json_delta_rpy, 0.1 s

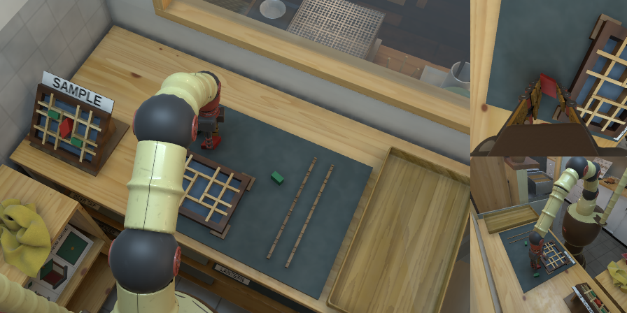R 599 317 50, 0 1 -100, -85 -53 0, 34. Camera 77 -187 1352, 35 28 -89, 59 -81 -2

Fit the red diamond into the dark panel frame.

{"arm": {"position": {"x": 0.2, "y": -0.9, "z": 6.9}, "grip": 0.00}}
